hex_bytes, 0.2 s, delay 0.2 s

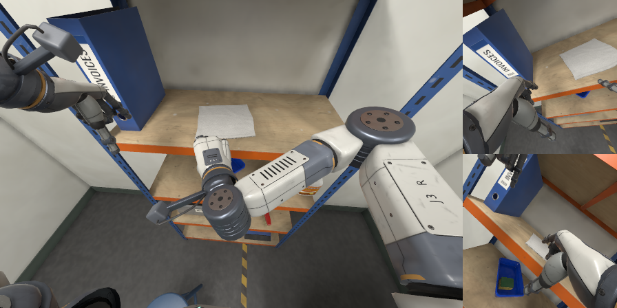R -70 319 276, -14 81 56, -22 -58 78, 72, tips 15 -12 123, 15 106 124, 6 43 75, -10 40 66, -21 39 60. L -249 221 275, 19 98 7, 20 3 -98, 72, tips 15 12 123, 15 -106 124, 6 -44 75, -10 -40 67, -22 -39 60. Camera 1666, 0 74 67, 100 0 0

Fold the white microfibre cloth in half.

8008008008008008004068008008008008008008008008008008008008008008008E080C8347F07D88C7410800800800800800800800800800800800800800800800
